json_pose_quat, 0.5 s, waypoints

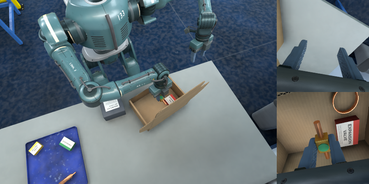R 425 111 90, 20 2 -98, -10 100 0, 23. L 346 385 178, 20 2 -98, -9 100 1, 60. Base. Camera 656 -146 876, -37 19 -91, 48 87 -1
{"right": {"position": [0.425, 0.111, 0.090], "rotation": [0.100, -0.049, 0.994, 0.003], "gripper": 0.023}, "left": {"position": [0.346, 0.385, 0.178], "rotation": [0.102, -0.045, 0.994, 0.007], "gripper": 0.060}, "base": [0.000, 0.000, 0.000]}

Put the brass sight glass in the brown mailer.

{"right": {"position": [0.432, 0.113, 0.021], "rotation": [0.104, -0.049, 0.993, 0.007], "gripper": 0.038}, "left": {"position": [0.346, 0.384, 0.179]}}
